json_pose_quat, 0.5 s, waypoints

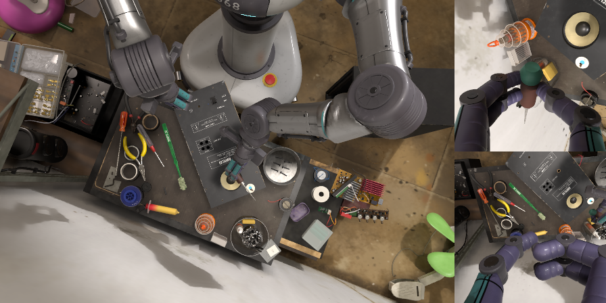R 322 -46 379, 0 0 -100, 0 100 0, 0, tips 0 0 96, 8 7 72, -8 7 72. L 389 107 189, 61 -5 -79, -72 38 -58, 8, tips 0 9 96, 8 -10 97, -8 -10 97. Camera 417 100 989, -8 -3 -100, -36 93 0
{"right": {"position": [0.322, -0.046, 0.379], "rotation": [0.000, 0.000, -1.000, 0.000], "gripper": 0.000, "thumb": [0.000, 0.000, 0.096], "index": [0.008, 0.007, 0.072], "middle": [-0.008, 0.007, 0.072]}, "left": {"position": [0.389, 0.107, 0.189], "rotation": [0.256, -0.519, 0.790, -0.202], "gripper": 0.008, "thumb": [0.000, 0.009, 0.096], "index": [0.008, -0.010, 0.097], "middle": [-0.008, -0.010, 0.097]}}

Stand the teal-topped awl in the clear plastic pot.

{"left": {"position": [0.425, 0.136, 0.207], "rotation": [0.255, -0.698, 0.593, -0.311], "gripper": 0.000, "thumb": [0.000, -0.005, 0.087], "index": [0.008, 0.004, 0.091], "middle": [-0.008, 0.003, 0.091]}}
